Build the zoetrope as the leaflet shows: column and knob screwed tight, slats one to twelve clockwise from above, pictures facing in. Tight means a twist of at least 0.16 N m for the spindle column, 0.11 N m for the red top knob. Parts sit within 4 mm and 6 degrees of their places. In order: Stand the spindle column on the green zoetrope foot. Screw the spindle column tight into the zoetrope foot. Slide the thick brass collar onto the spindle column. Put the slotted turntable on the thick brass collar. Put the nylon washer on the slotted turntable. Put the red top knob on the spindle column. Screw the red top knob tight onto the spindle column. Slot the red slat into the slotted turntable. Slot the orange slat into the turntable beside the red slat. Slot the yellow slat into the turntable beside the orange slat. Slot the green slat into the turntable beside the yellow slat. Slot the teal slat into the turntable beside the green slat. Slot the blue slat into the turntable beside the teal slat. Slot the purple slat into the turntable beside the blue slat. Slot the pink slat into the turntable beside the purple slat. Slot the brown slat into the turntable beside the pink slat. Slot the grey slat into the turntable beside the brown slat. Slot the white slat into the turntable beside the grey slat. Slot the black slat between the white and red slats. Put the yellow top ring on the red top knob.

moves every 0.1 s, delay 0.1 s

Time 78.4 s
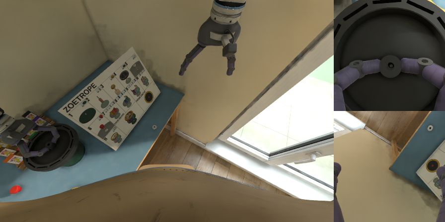C560 R529571323501600500400501500126t500426646i500574647e573496293 L384631283544587480456502410019t500519629i500484630e359536253

L501511499
L501513499e502508509
L502512499t500491495i500515492e502509507
L502508499t500497499i500505498e501508506
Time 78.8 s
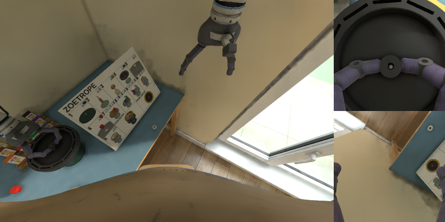C560 R529571323501600500400501500126t500426646i500574647e573496293 L384635283544587479455502410019t500519629i500484630e360538255

L501502500t500501500i500499500
L501499500t500503500i500497500
Lt500505500i500495500
Lt500513501i500485500
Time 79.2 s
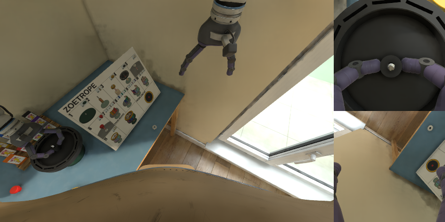C560 R529571323501600500400501500126t500426646i500574647e573496293 L385638283544587480456502410023t500522630i500482631e361540255

Li500487500
Lt500505501i500492500
Lt500499500
L501498498t500498499
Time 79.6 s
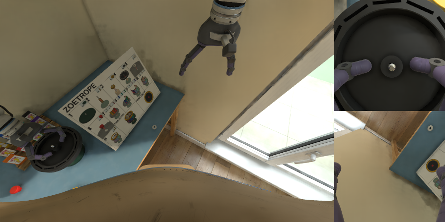C560 R529571323501600500400501500126t500426646i500574647e573496293 L384638283544587480456502410047t500533631i500469631e360540255

hold
L500498498
hold
hold
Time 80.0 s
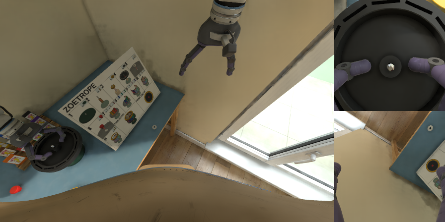C560 R529571323501600500400501500126t500426646i500574647e573496293 L384638283544587480456502410045t500532630i500469631e360540255

hold
L502485499
L504471499
L511462495500502501500
L522464490500503501500t500497500i500505500
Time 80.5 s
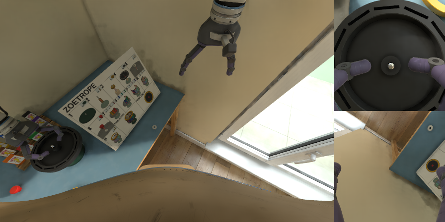C560 R529571323501600500400501500126t500426646i500574647e573496293 L385633283544588480456502410045t500532630i500469631e359538252

L536479483501505502500
L549495478501507503500t500496500
L559507478502508504500t500496499i500502499
L563513483502508504500t500494498i500506497
